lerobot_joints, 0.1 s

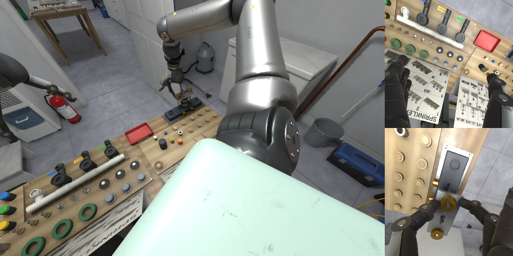R joints -41 120 22 90 -67 22 109, 493 -533 142, 0 0 -100, 100 4 0, 31, tips 0 -25 145, 23 98 133, 0 24 146, -23 101 130. L joints 133 -14 -121 57 -83 57 -118, 557 -67 363, 0 0 -100, 0 -100 0, 126, tips 0 76 145, 23 -74 147, 0 -74 147, -23 -74 147. Torso joints 730. Camera 96 -67 622, 33 -52 -79, -84 -54 0
{"right_j1.pos": -40.7, "right_j2.pos": 120.1, "right_j3.pos": 22.1, "right_j4.pos": 90.3, "right_j5.pos": -67.1, "right_j6.pos": 22.2, "right_j7.pos": 108.7, "right_grip.pos": 25, "right_thumb_x.pos": 0.0, "right_thumb_y.pos": -25.3, "right_thumb_z.pos": 145.2, "right_index_x.pos": 23.0, "right_index_y.pos": 98.3, "right_index_z.pos": 133.0, "right_middle_x.pos": 0.0, "right_middle_y.pos": 23.8, "right_middle_z.pos": 146.3, "right_ring_x.pos": -23.0, "right_ring_y.pos": 101.3, "right_ring_z.pos": 130.4, "left_j1.pos": 133.3, "left_j2.pos": -13.6, "left_j3.pos": -121.0, "left_j4.pos": 56.9, "left_j5.pos": -83.0, "left_j6.pos": 56.9, "left_j7.pos": -118.2, "left_grip.pos": 100, "left_thumb_x.pos": 0.0, "left_thumb_y.pos": 75.8, "left_thumb_z.pos": 144.9, "left_index_x.pos": 23.0, "left_index_y.pos": -74.1, "left_index_z.pos": 146.5, "left_middle_x.pos": 0.0, "left_middle_y.pos": -74.1, "left_middle_z.pos": 146.5, "left_ring_x.pos": -23.0, "left_ring_y.pos": -74.1, "left_ring_z.pos": 146.5, "t1.pos": 730.5}

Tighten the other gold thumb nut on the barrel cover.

{"right_j1.pos": -39.0, "right_j2.pos": 121.6, "right_j3.pos": 18.5, "right_j4.pos": 91.0, "right_j5.pos": -64.3, "right_j6.pos": 23.7, "right_j7.pos": 87.8, "right_grip.pos": 25, "right_thumb_x.pos": 0.0, "right_thumb_y.pos": -25.1, "right_thumb_z.pos": 145.4, "right_index_x.pos": 23.0, "right_index_y.pos": 100.6, "right_index_z.pos": 130.7, "right_middle_x.pos": 0.0, "right_middle_y.pos": 23.3, "right_middle_z.pos": 146.1, "right_ring_x.pos": -23.0, "right_ring_y.pos": 102.6, "right_ring_z.pos": 128.9, "left_j1.pos": 133.3, "left_j2.pos": -13.6, "left_j3.pos": -121.0, "left_j4.pos": 56.9, "left_j5.pos": -83.0, "left_j6.pos": 56.9, "left_j7.pos": -118.2, "left_grip.pos": 100, "left_thumb_x.pos": 0.0, "left_thumb_y.pos": 75.8, "left_thumb_z.pos": 144.9, "left_index_x.pos": 23.0, "left_index_y.pos": -74.1, "left_index_z.pos": 146.5, "left_middle_x.pos": 0.0, "left_middle_y.pos": -74.1, "left_middle_z.pos": 146.5, "left_ring_x.pos": -23.0, "left_ring_y.pos": -74.1, "left_ring_z.pos": 146.5, "t1.pos": 730.5}
